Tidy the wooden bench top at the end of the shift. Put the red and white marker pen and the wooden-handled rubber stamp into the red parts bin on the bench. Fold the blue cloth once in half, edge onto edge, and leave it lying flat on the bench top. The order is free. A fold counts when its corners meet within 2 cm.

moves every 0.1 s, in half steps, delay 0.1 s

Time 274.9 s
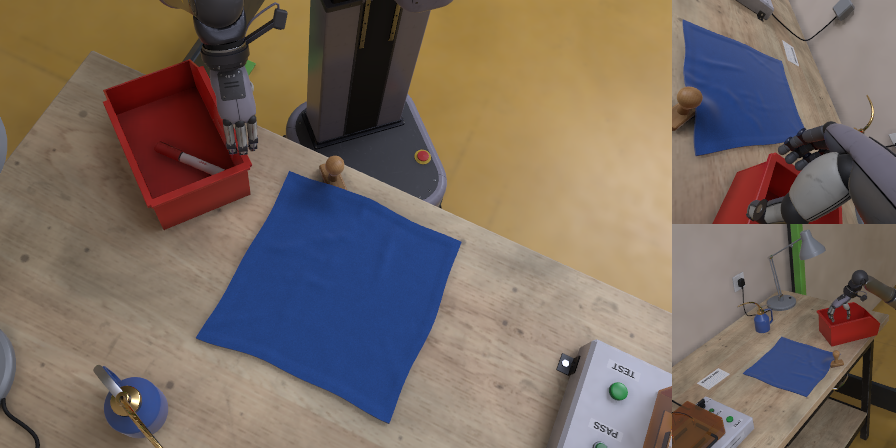C567 R479724382500600506523506403054t513506604i517573606m503572605r489573602e446724454

R583502493495454498500
R584500495495456498500
R584500495496456500500
R584500495497456499500
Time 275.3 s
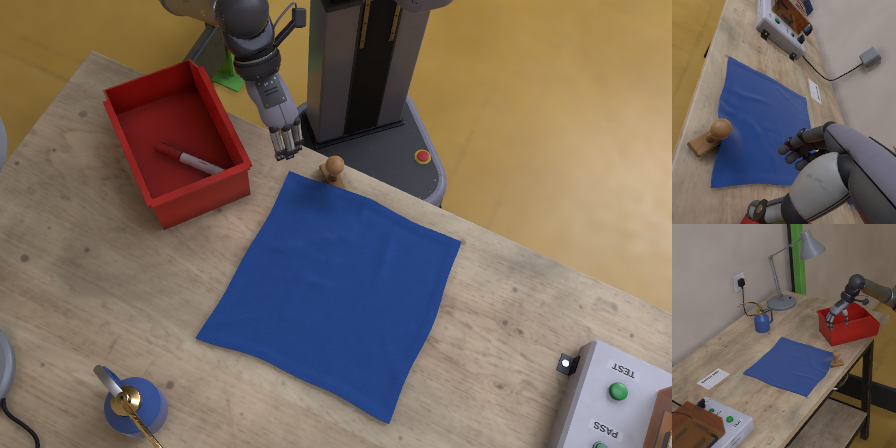C567 R493725381499600503548503412054t513506604i517573606m503572605r489573602e445722449

R583502493496456497500
R577502494496458497500
R568500494496464497500
R546500498497476499500
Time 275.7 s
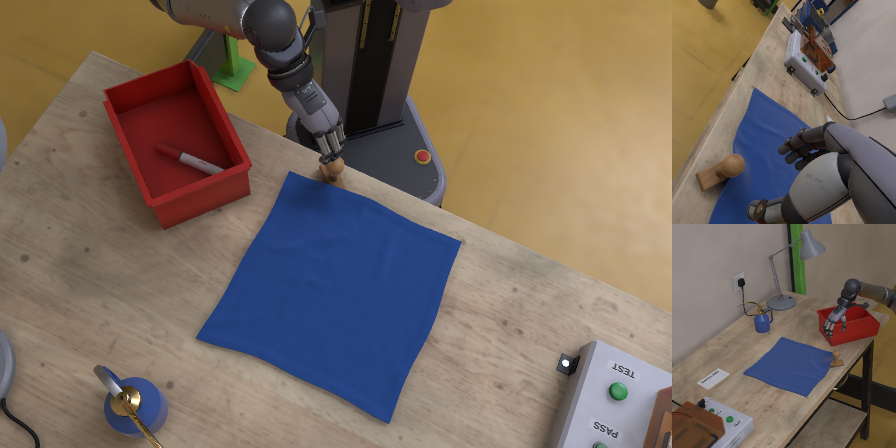C567 R507725380499600501569501427054t513506604i517573606m503572605r489573602e446717442

R524500499
hold
hold
hold
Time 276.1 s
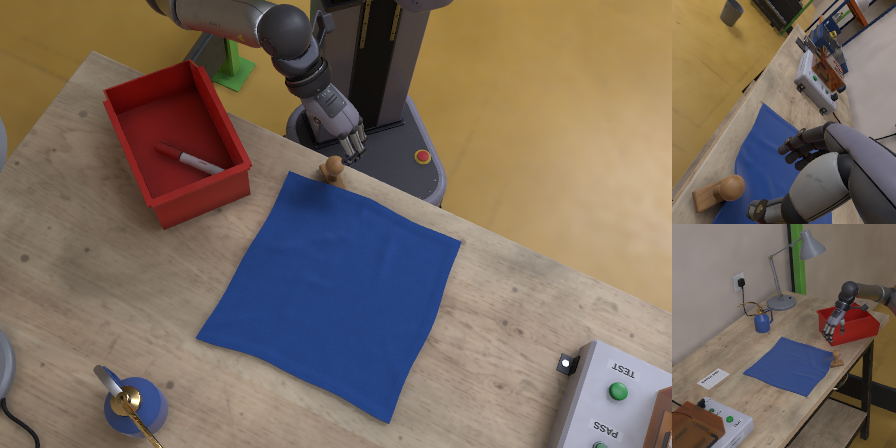C567 R512725379500600500576500435054t513506604i517573606m503572605r489573602e446715439

R504524500
R504548500
R503570501
R504574503
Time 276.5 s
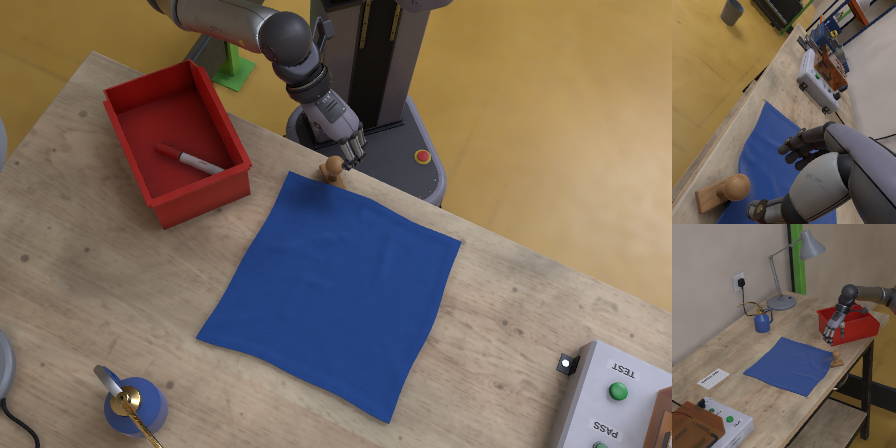C567 R513730379500600500576500435054t513506604i517573606m503572605r489573602e446715440

R504568503
R505556502
R503546501
R502542499
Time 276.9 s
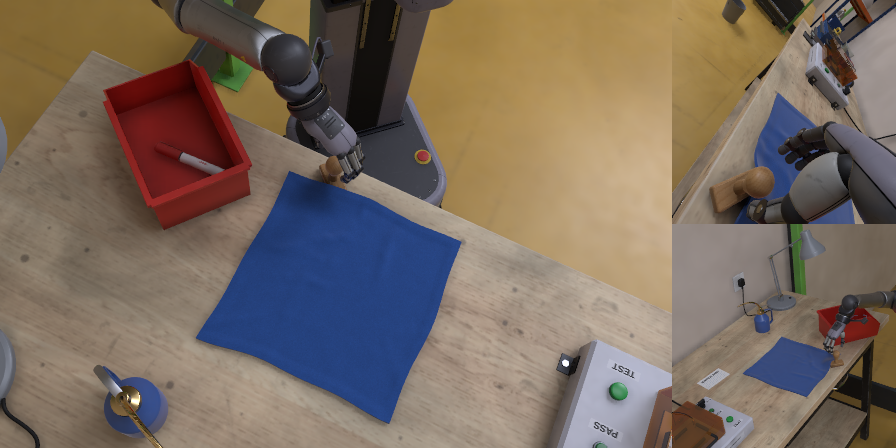C567 R513741379500600500576500435054t513506604i517573606m503572605r489573602e445718444

R502542499
R502538499
R503528501
hold
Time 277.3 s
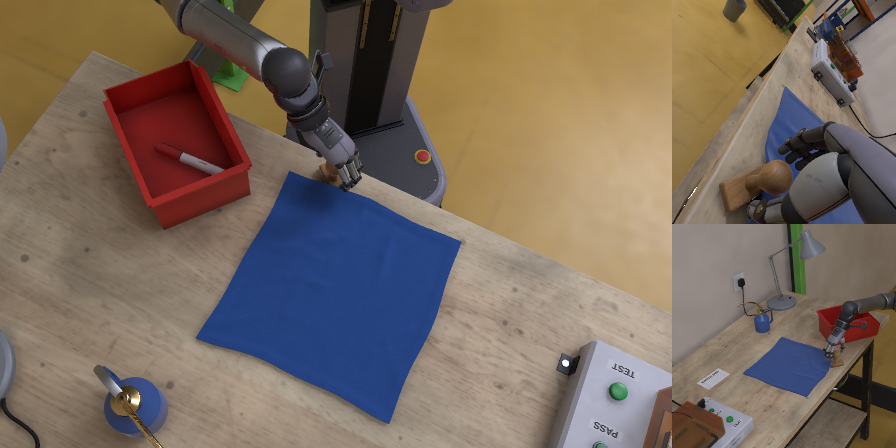C567 R513748379500600500576500435054t513506604i517573606m503572605r489573602e445719446

hold
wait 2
Rt500506500i501496500m501495500r501495500
hold
Rt500506500i500496500m500495500r500495500
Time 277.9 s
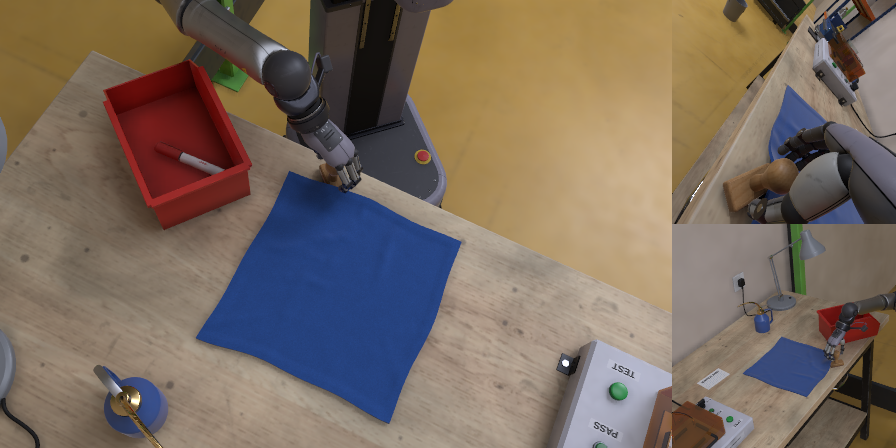C567 R513750379500600500576500435050t513508604i518571606m503570605r489571602e445719447

Rt500505500i500495500m500495500r500495500
Rt500504500i500495500m500495500r500495500
Rt500504500i500495500m500495500r500495500
Rt500504500i500494500m500495500r500495500
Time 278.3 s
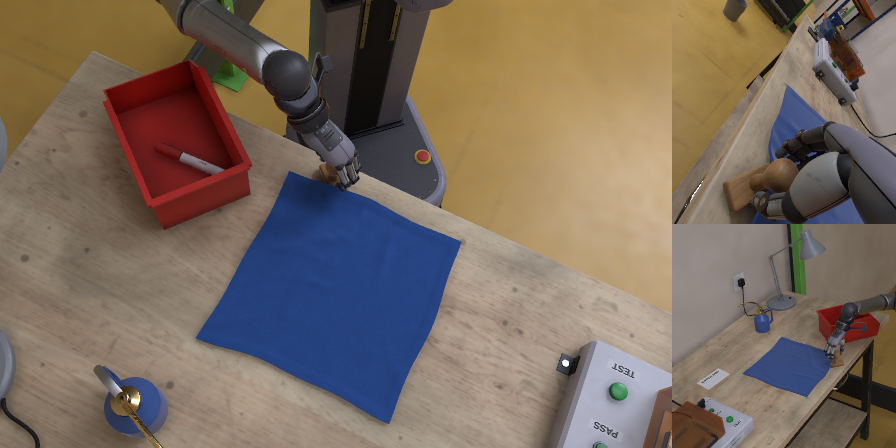C567 R513749379500600500576500435038t513514604i518565606m504564605r490565602e445719447

Ri500494500m500495500r500495500
Rt500504500i500494500m500495500r500495500
Rt500504500i500494500m500495500r500496500
Rt500504500i500494500m500495500r500496500
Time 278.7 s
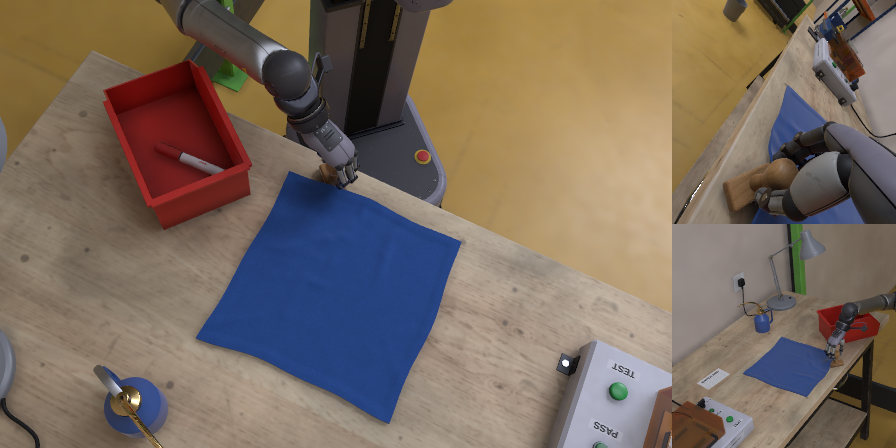C567 R513749379500600500576500435027t513518604i518558606m504558605r490559602e445719447

Rt500504500i500494500m500495500r500496500
Rt500504500i500494500m500494500r500496500
Rt499500500i500497500m500499500r500495500
Rt500507498i500496498m500498498r500493500
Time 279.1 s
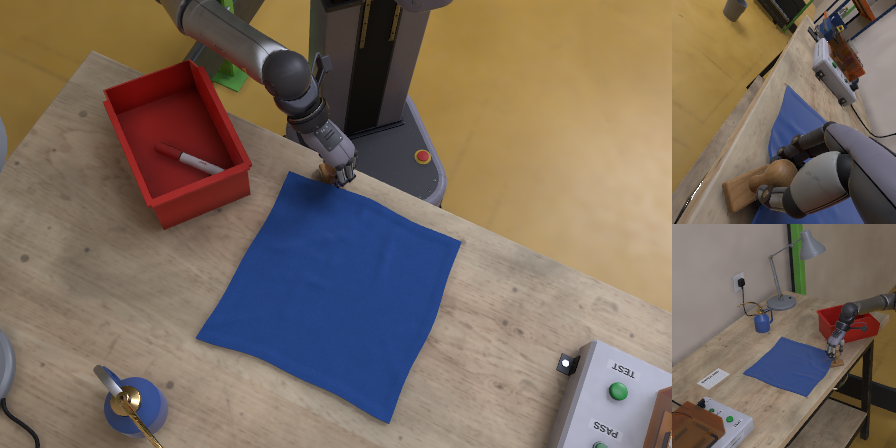C567 R513749379500600500576500435020t513520605i518553606m503553606r490554602e445719447

Rt501514496i499493497m500497498
Rt502519495i499491497m500495498
Rt501511497i500494498m500496498
Rt501510498
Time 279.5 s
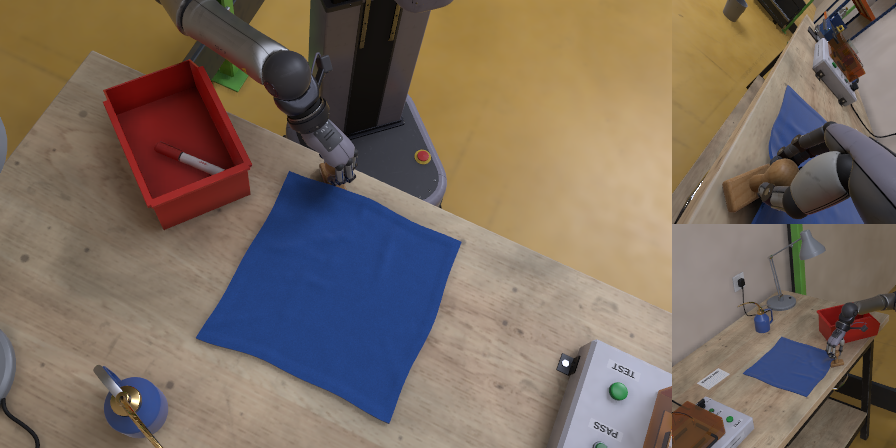C567 R513750379500600500576500435017t513523604i517552605m503554605r490548602e445719447

Ri500493498
Ri499494498
Rt500511497i499494498m501495499r500498500
hold
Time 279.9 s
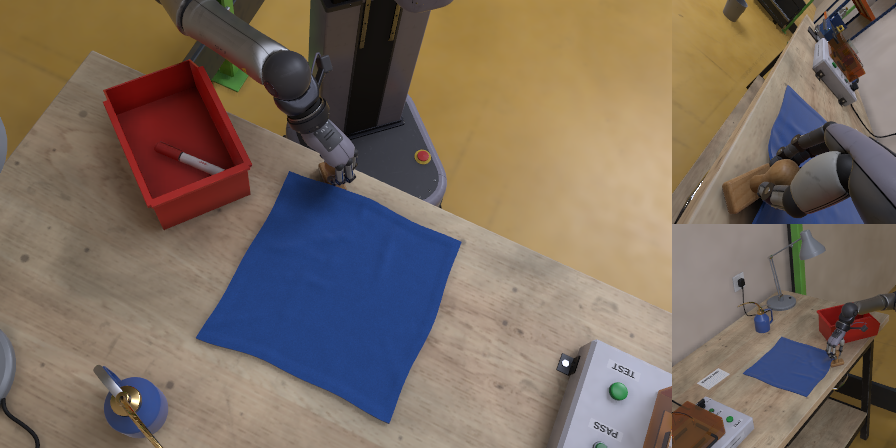C567 R513750379500600500576500435017t513523604i518551605m503553605r490548602e445719447

hold
R504494509
R509490518
R511482523
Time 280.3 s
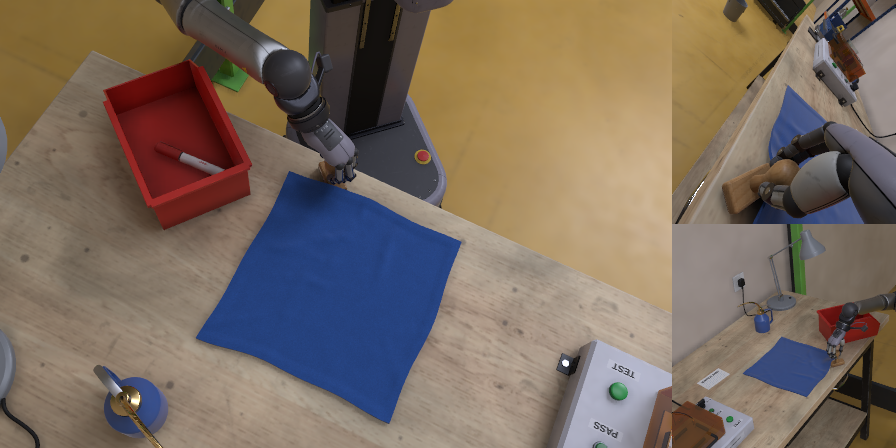C567 R513749380500600500576500435016t513523604i518551605m504554605r490546602e445719447

R513474523
R510460517
R507452510
R505462506
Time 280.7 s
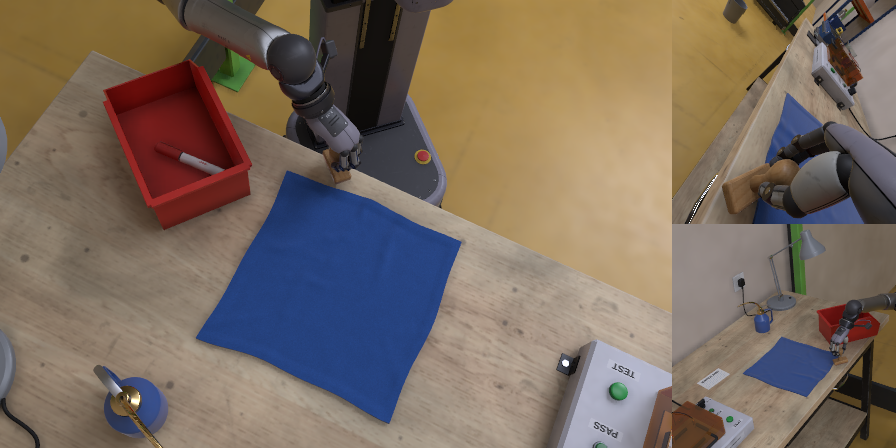C567 R515744383500600500576500435016t513523604i518551605m504554605r490546602e445720448

hold
hold
hold
hold
R490472494
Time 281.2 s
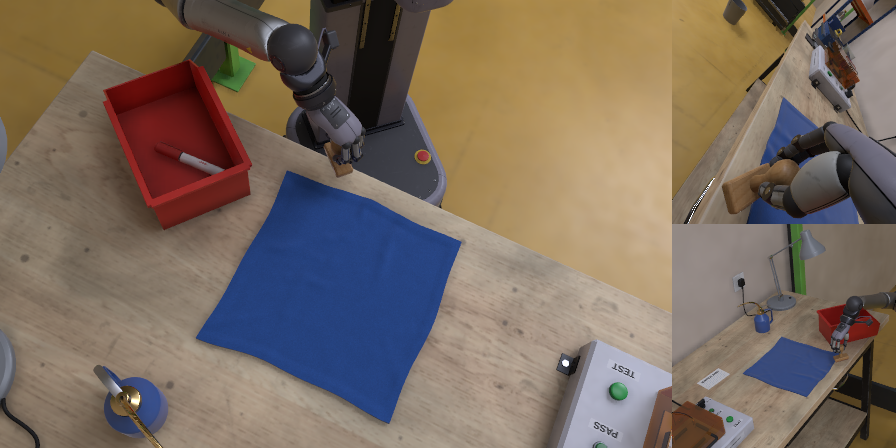C567 R515741384500600500576500435016t513523604i518551605m504554605r490546602e445719447

R478442486
R464410480
R454394478
R437392484
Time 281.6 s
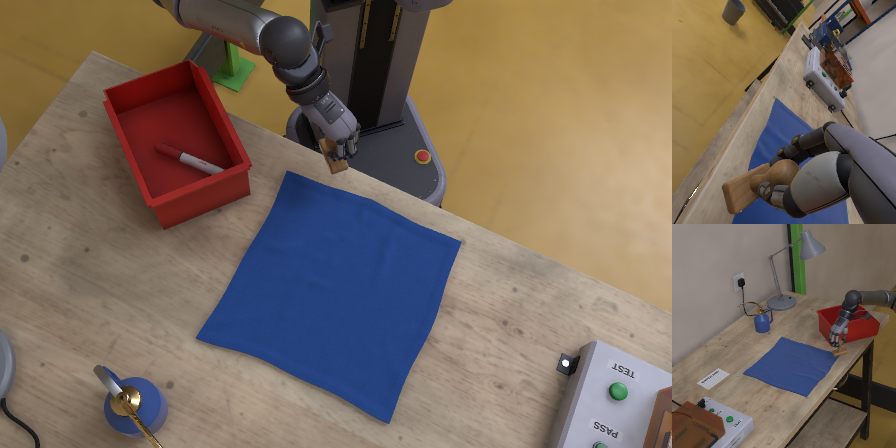C567 R511733382500600500576500435016t513523604i518551605m504554605r490546602e445718445

R420402496t501512497i500493498m500493498
R402430518t501514496i500492498m500493497
R389458536t501516495i499491497
R379482549m500493497
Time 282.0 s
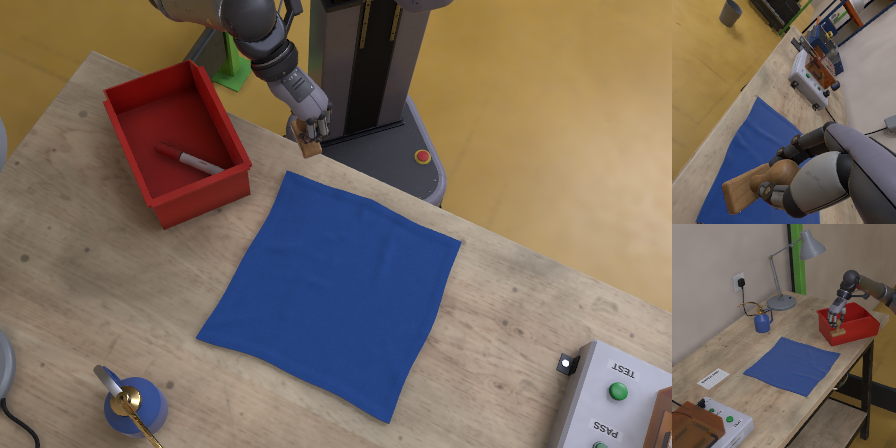C567 R499717381500600500576500435016t513523604i518550605m504553606r490546602e445717443

R378494555m500492497
R377500557e504534558
R377500557e502514564
R377502557e499492576
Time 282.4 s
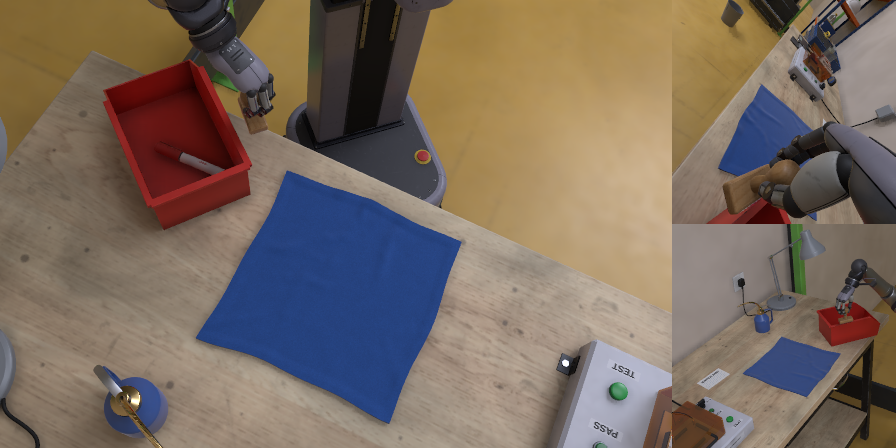C567 R478714389501600499576499435015t513524604i517550605m503553605r490546602e446724451

R377502557e499476580
R381512557e501466586
R390526553501500502500e506462586
R419554539e511466583
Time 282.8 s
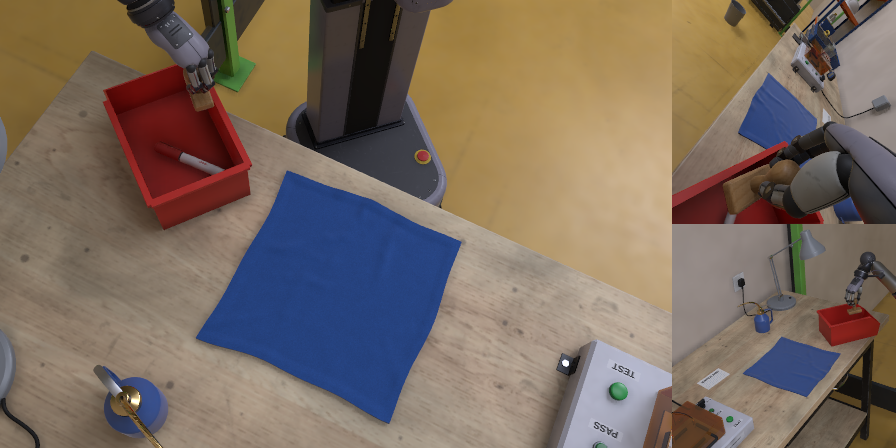C567 R457715399501600499576499435015t513524604i517550605m503553605r490546602e446722464

R450580524e516488570
R477600511
R493606503
R500598500
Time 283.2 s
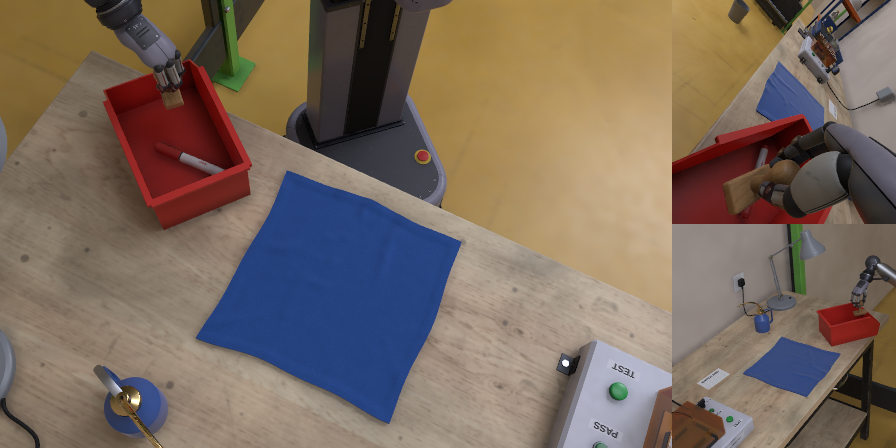C567 R445727404500600500576500435015t513524604i517550605m503553605r490546602e448720477

R504582498
R502562499
R504546498
R502538499t500513496i500493498m501493497
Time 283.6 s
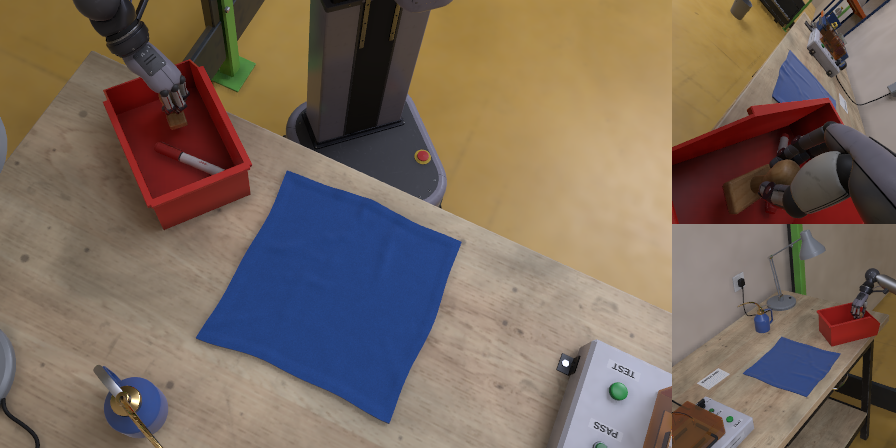C567 R445742404500600500576500435015t513524604i517550605m503553605r490546602e451724481

R504532500t500511498i500495499m501494498
R503520501
R502510499t500511497
R502502499
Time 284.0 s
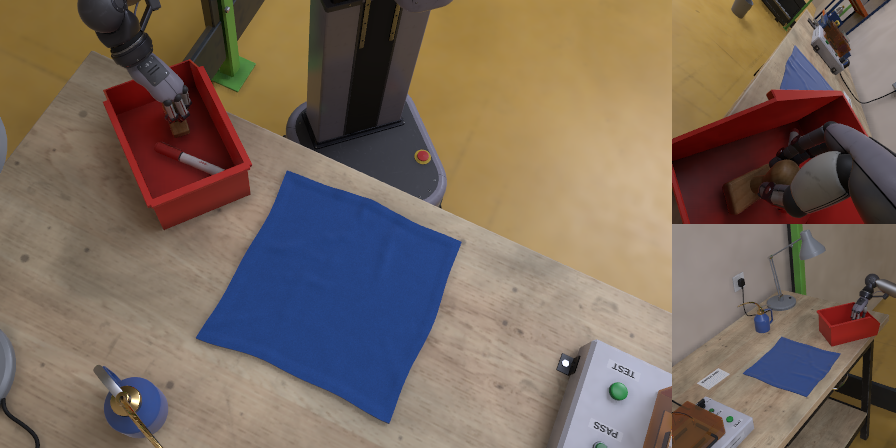C567 R445748405500600500576500435016t513523604i518550605m503553605r490546602e452725483

hold
hold
Rt500509498i500496499m500495498
Rt500503499i500499499m500498499
Rt500499500i500501500m500501500r500501500
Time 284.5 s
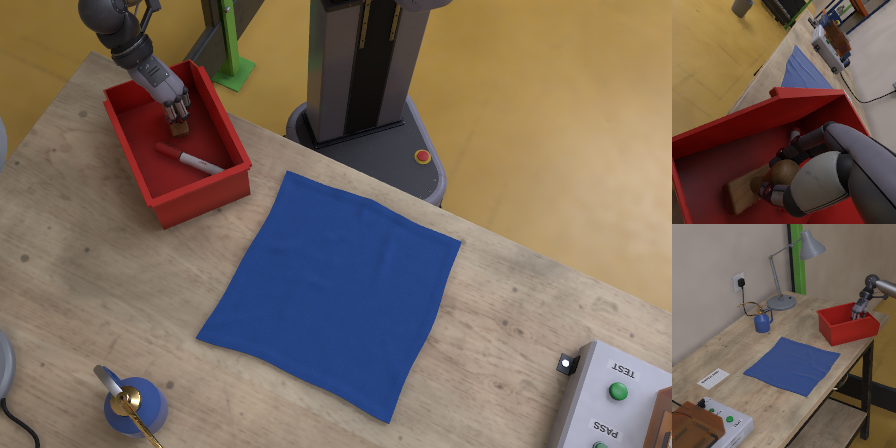C567 R445749404500600500576500435016t513523604i518550606m503553606r490546602e452725483

Rt500498500i500502500m500502500r500503500
Rt500497500i500503500m500503500r500504500
Rt500496500i500504500m500504500r500505500
Rt500489500i500514500m500512500r500516500
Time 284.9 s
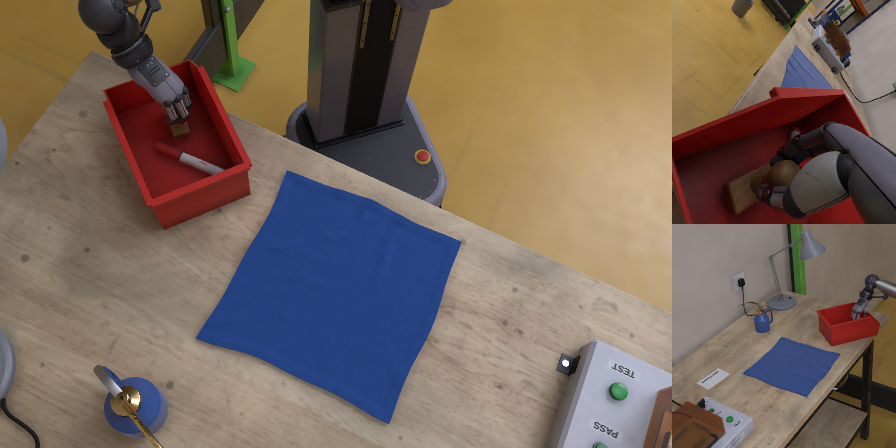C567 R445749405500600500576500435021t513521604i518553605m503556606r490548602e452725483

Rt500485500i500519500m500516500r500520501
Rt500489500
Rr500511500
Rr500506499
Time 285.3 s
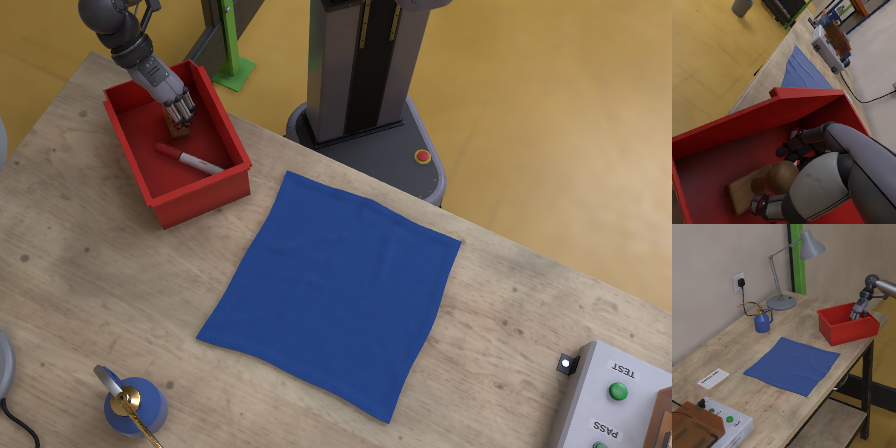C567 R445749405500600500576500435050t513508604i518570606m503570606r490567603e452725483

hold
R504498498
R504496498
hold
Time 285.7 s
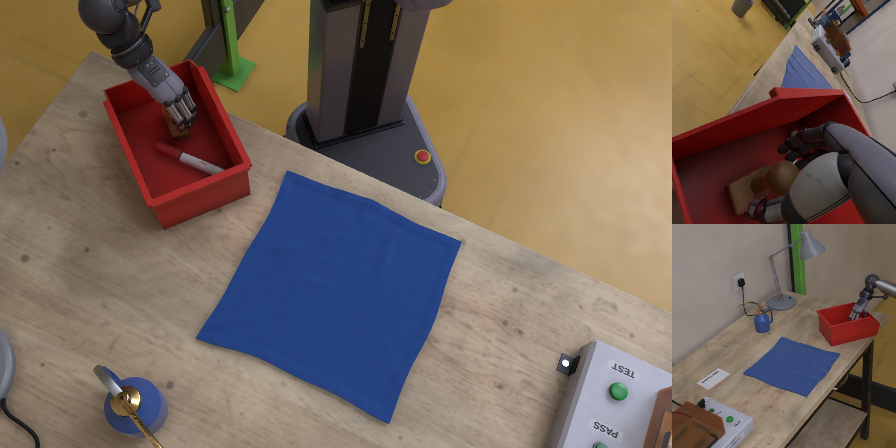C567 R445748404500600500576500435054t513506604i518573605m503573606r489573602e452725483

R502496499
hold
R502496499
hold
R502496499
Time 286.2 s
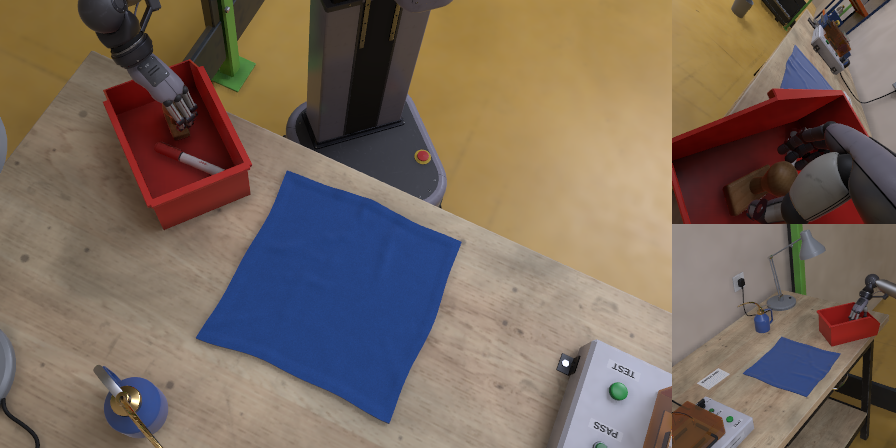C567 R445748404500600500576500435054t513506604i518573605m503573606r489573602e452725483

R502492499
R502468499
R504438498e490488485
R504404498e483476475
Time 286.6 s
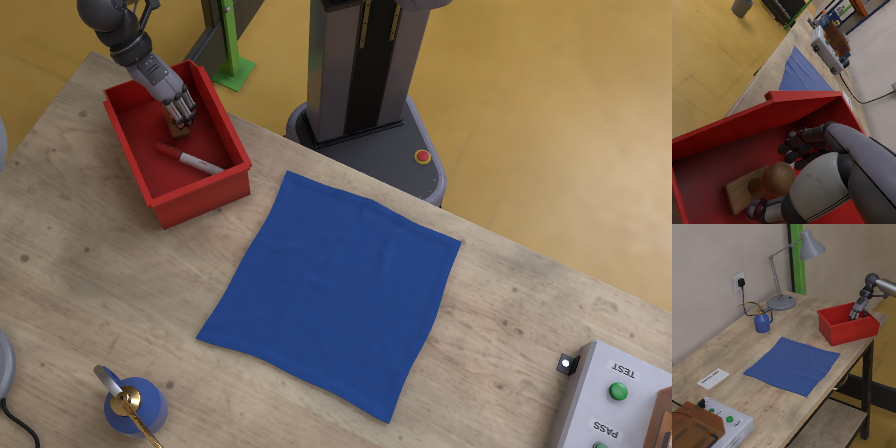C567 R445746404500600500576500435054t513506604i518573605m503573606r489573602e452725482

R505386493500502500500e479468466
R510396471500510500500
R519422442500522500500
R526454412500534500500
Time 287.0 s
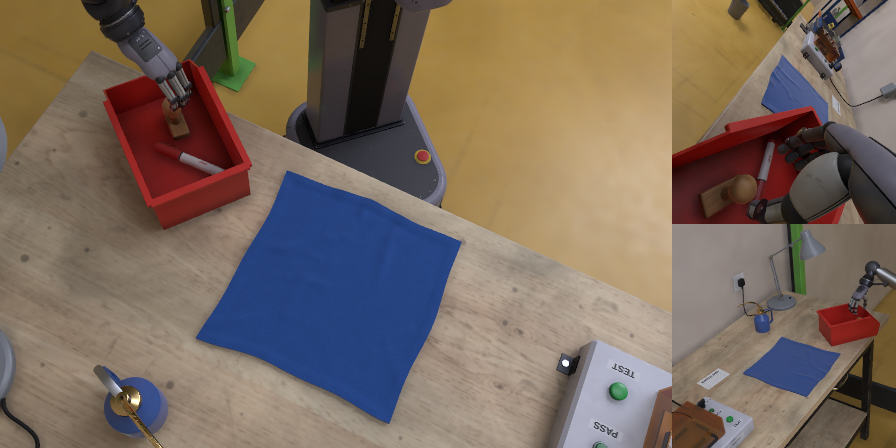C567 R445729403500600500575500434054t513506604i518573605m503573606r490573602e449720477

R530478392500542500500
R533492384500544500500
R534498382500546500500
R535500379498546501500
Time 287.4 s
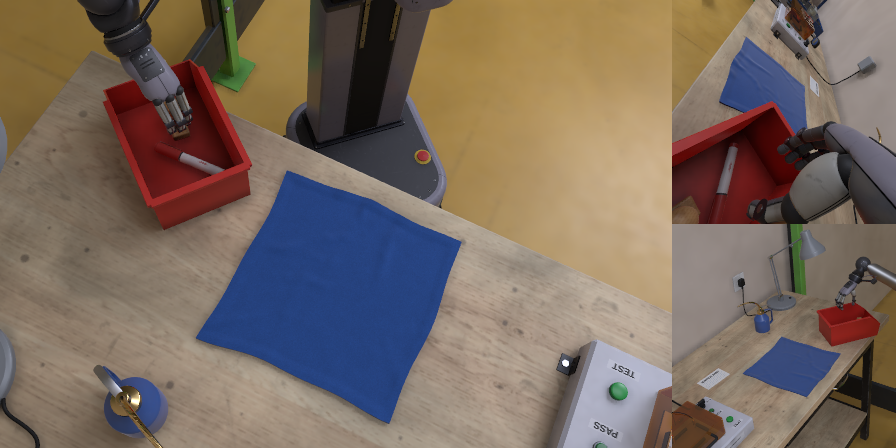C567 R449724387500600500559500419054t513506604i518573605m503573606r490573602e445714468

R535502379498548501500
R535502379498548501500
R533502380498548501500
R534506382498546501500
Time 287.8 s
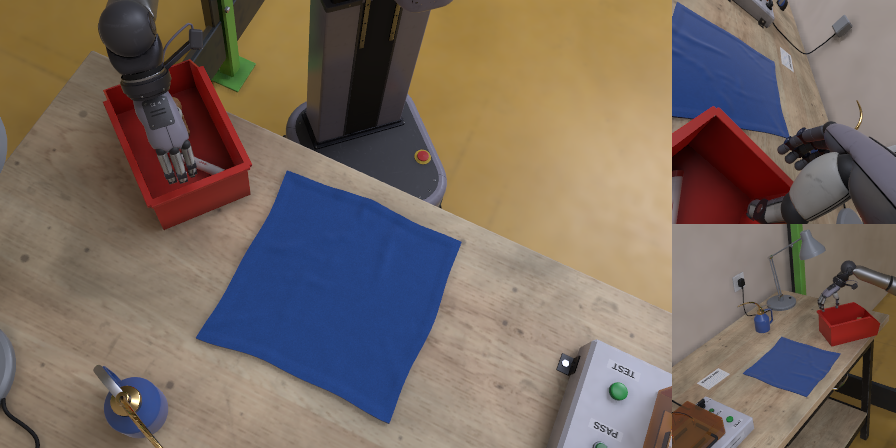C567 R455724367500600501535501406054t513506604i518573605m503573606r490573602e444709455

R532514382498546501500
R531524385498546501500
R532532387498548501500
R531542390499548503500
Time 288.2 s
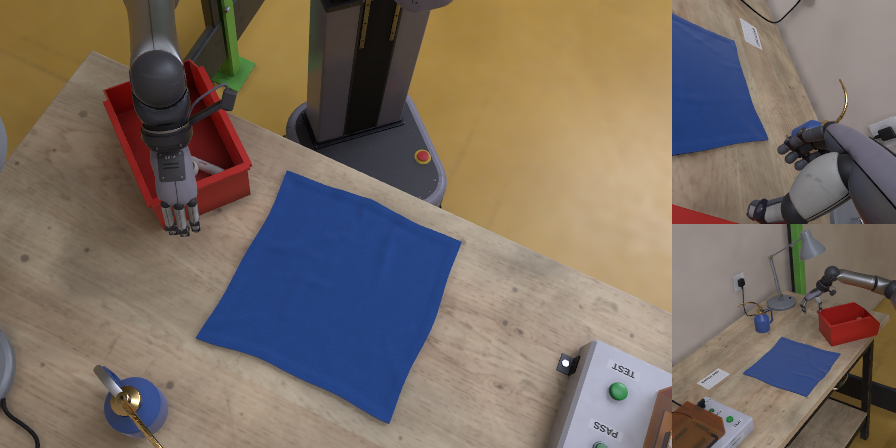C567 R460726347501600501508501400054t513506604i518573605m503573606r490573602e445706439

R530548392499548503500
R529554395499546503500
R528556398498546501500
R524550411498540501500
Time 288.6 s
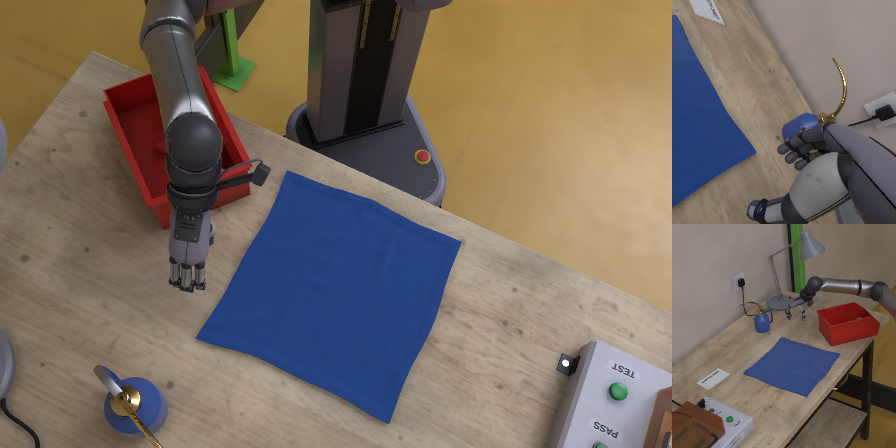C567 R465733328501600501481501402054t513506604i518573605m503573606r490573602e452704422

R520540426499534503500
R511526455499522503500
hold
hold
